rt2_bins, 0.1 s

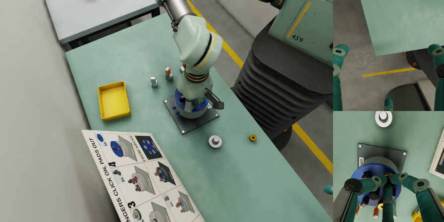R 485 -161 139, 1 0 -100, 76 -65 1, 9, tips 0 -12 145, 11 6 146, -12 5 146. L 487 304 217, 0 0 -100, 0 -100 0, 142, tips 0 82 147, 71 -41 147, -71 -41 147. Base. Camera 731 3 689, -28 -34 -90, -68 73 -6

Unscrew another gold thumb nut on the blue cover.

0 128 128 130 128 128 126 255 128 127 129 129 129 129 127 129 129 128 128 128 128 128 128 0 128 128 128 128 128 128 128 128 128 128 128 128
